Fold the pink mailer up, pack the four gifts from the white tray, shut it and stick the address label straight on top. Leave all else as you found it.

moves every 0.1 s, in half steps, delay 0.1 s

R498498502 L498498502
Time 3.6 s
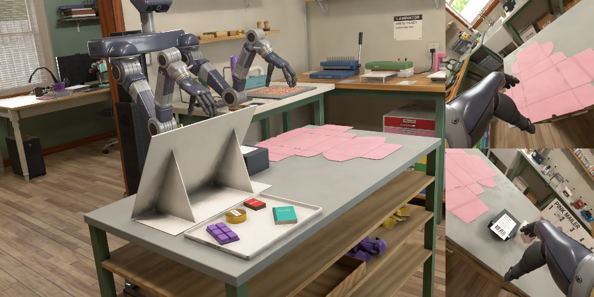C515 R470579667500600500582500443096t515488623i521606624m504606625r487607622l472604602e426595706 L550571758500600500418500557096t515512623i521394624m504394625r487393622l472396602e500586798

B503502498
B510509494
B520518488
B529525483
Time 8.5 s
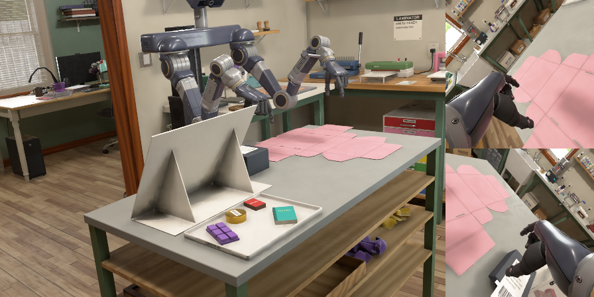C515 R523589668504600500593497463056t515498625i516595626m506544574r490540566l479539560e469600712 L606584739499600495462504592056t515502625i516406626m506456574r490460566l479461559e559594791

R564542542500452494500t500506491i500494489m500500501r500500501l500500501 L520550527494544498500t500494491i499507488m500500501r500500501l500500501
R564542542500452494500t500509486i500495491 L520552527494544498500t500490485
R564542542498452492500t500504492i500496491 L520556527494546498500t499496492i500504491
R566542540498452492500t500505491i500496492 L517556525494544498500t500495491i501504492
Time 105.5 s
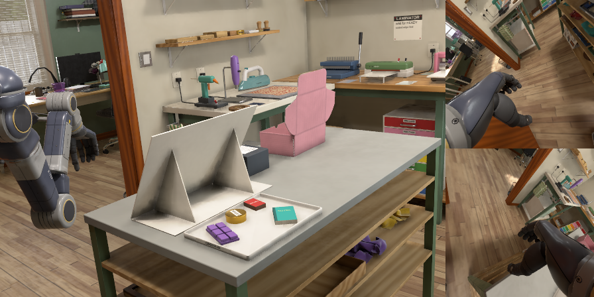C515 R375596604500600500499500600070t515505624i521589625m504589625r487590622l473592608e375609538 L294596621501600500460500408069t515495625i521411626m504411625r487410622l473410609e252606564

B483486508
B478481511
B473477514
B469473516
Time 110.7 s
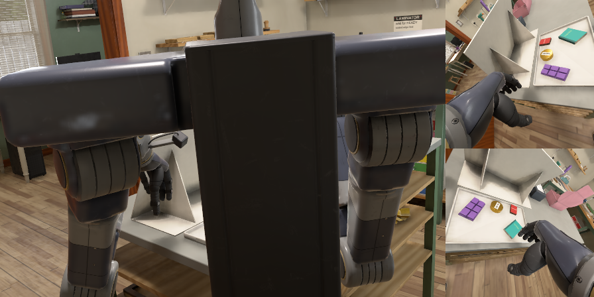C515 R535596511500600500473500596070t515505624i521589625m504589625r487590622l473592608e553610447 L453596505501600500486500401069t515495625i521411626m504411625r487410622l473410609e428606439

hold
hold
hold
R491506523500472500500t500498500i500501500m500501500r500501500l500501500
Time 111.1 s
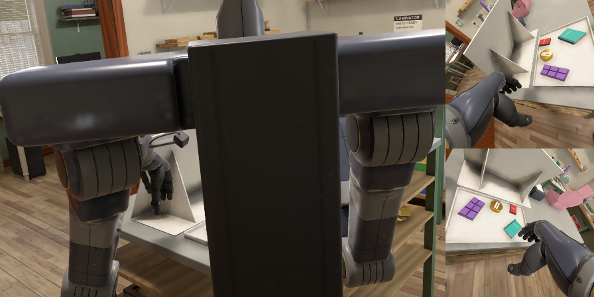C515 R536596511500600500473500596070t515505624i521589625m504589625r487590622l473592608e553610447 L453596505501600500486500401069t515495625i521411626m504411625r487410622l473410609e428606439

R485516545500444500500t500497500i500502500m500502500r500502500l500502499
R487520555500436500500r500502500
R487520557500436500500t500498500i500502500m500502500r500502500
R487520555502436502500l499503499
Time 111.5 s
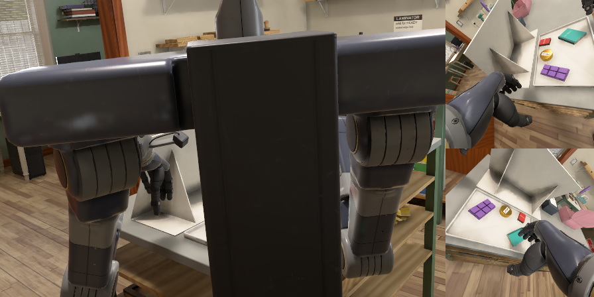C515 R533600521501600499438501578074t515502624i521591626m503591625r487591622l473591608e556606455 L453596505501600500486500401069t515495625i521411626m504411625r487410622l473410609e428606439

R487520553502434502500t500498500i500502500m501502500r500502500l499504499
R485518555502434502500
R485518557502436500500i500502500m500502500r500502500
R485520559502436500500
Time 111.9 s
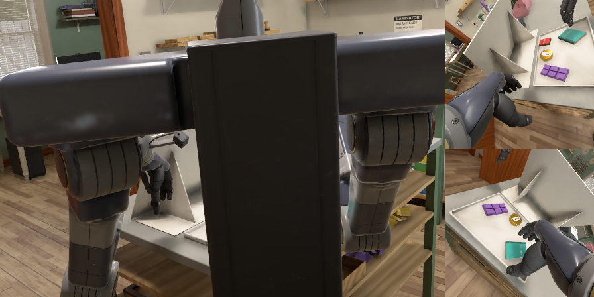C515 R530604532500600499410501544077t515500624i521593626m504593625r487593622l473593608e558599464 L453596505501600500486500401069t515495625i521411626m504411625r487410622l473410609e428606439

R487518553500442502500
R492510531500466502500
R496502506502488500500
R500500496
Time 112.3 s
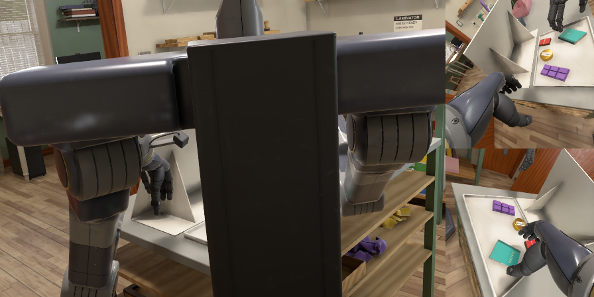C515 R527608543500600499400500505079t515500624i521594626m504594625r487594622l473593608e559587476 L453596505501600500486500401069t515495625i521411626m504411625r487410622l473410609e428606439

hold
hold
hold
hold
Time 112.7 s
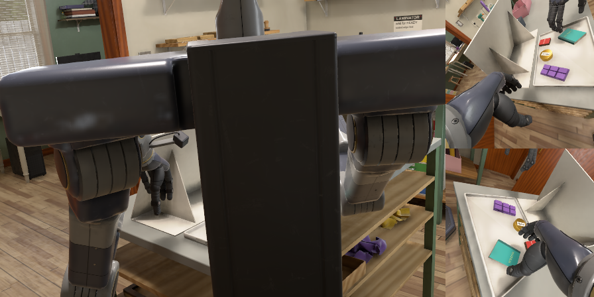C515 R527608543500600500400500504079t515500624i521594626m504594625r487594622l473593608e559587476 L453596505501600500486500401069t515495625i521411626m504411625r487410622l473410609e428606439

L500498498
hold
L500498498
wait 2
R502528494500504500500
R501556490500508500500
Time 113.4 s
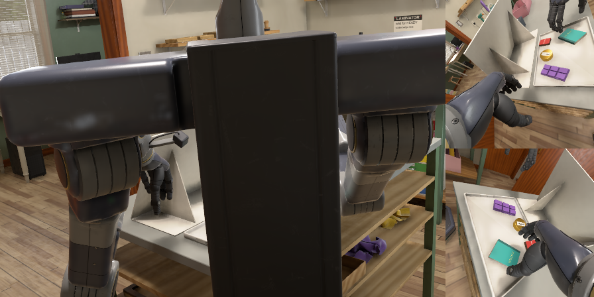C515 R527609543500600500400500505079t515500624i521594626m504594625r487594622l473593608e559587476 L453595505501600500486500401069t515495625i521411626m504411625r487410622l473410609e428606439

R502562492500508500500
R504554494500506500500
R504544496
R502532496502502500500
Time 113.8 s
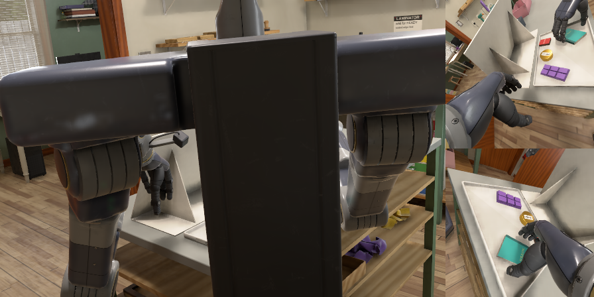C515 R527622541500600499400500510079t515500624i521594626m504594625r487594622l473593608e559593471 L453595505501600500486500401069t515495625i521411626m504411625r487410622l473410609e428606439

R500518496
R500504498
hold
Rt500504500i500497500m500496500r500496500l500495502
Rt500512500i500489500m500488500r500488500l500488502
